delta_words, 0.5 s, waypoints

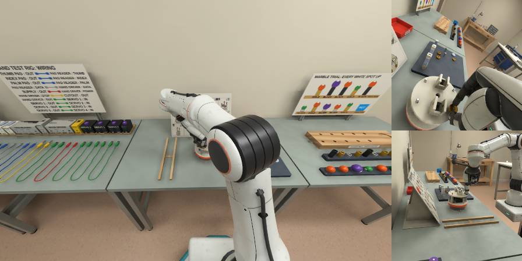R 34 507 518, 4 100 2, 96 -3 -28, 4, tips 19 48 175, 22 83 177, 9 64 89, -15 61 80, -31 59 73. Base. Camera 620, 0 62 78, 100 0 0

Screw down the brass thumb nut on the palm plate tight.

R down 3 tipnear 1 cw 9 close 4t504515496i503485495m500500500r500500500l500500500 B500500500
